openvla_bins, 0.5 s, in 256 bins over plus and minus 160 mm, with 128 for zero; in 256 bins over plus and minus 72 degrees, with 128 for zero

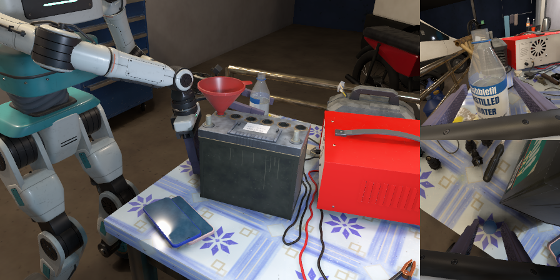R -32 68 1061, 19 87 45, -14 48 -87, 52. L 192 -114 1274, 90 34 -27, -40 44 -80, 108. Camera 590, 0 -87 -48

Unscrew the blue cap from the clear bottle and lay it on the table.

125 117 122 128 128 128 104 115 123 131 128 128 128 218
